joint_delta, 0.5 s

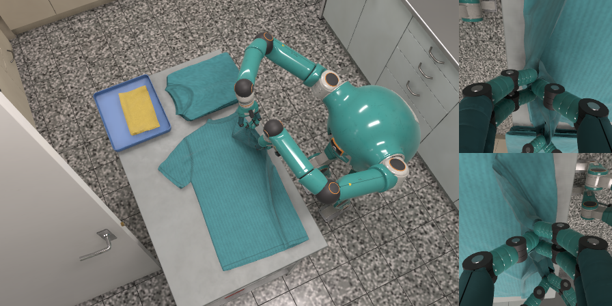R joints 132 87 -75 104 -57 96 54, 469 -233 160, -4 22 -97, -100 5 5, 0, tips 0 -5 143, 12 6 145, -12 6 145. L joints 138 29 -68 77 110 -94 -100, 457 -123 152, -4 -17 -99, 100 -6 -3, 0, tips 0 4 142, 12 -6 145, -12 -6 144. Torso joints 342. Base. Camera 936 476 1794, -18 -36 -92, -88 47 -1

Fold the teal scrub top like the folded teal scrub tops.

R517542523583518508551501t500511494i500491496m500491496 L503514511567502511558500t500490495i500509496m500507497
